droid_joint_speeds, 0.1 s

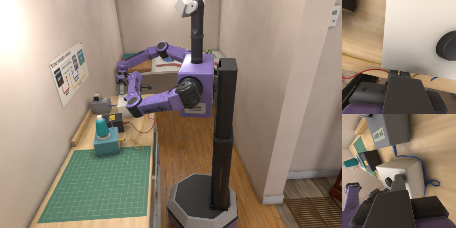R joints 104 36 45 58 15 -89 9, 598 -216 102, -14 70 -70, 15 -69 -71, 0. L joints 69 -4 102 75 -73 -120 135, 449 -118 46, 0 0 -100, 31 -95 0, 11. Torso joints 757. Base. Camera -46 1185 770, 18 -85 -50, -98 -18 -5

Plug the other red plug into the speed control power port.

[0.00, 0.00, 0.00, 0.00, 0.00, 0.00, 0.00, 1.00, 0.00, 0.00, 0.00, 0.00, 0.00, 0.00, 0.00, 0.99, 0.000, 0.000, 0.000, 0.00]
